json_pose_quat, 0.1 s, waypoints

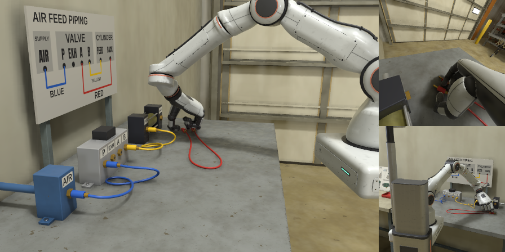R 578 -452 859, 14 -31 -94, -90 -43 0, 13, tips 25 42 155, 25 91 156, 9 62 106, -14 57 94, -30 56 85. Camera 588 891 1232, -2 -97 -26, -100 2 1
{"arm": {"position": [0.578, -0.452, 0.859], "rotation": [0.094, 0.832, -0.527, 0.146], "gripper": 0.013, "thumb": [0.025, 0.042, 0.155], "index": [0.025, 0.091, 0.156], "middle": [0.009, 0.062, 0.106], "ring": [-0.014, 0.057, 0.094], "little": [-0.030, 0.056, 0.085]}}

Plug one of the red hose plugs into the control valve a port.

{"arm": {"position": [0.587, -0.449, 0.854], "rotation": [0.095, 0.831, -0.528, 0.148], "index": [0.024, 0.090, 0.156]}}
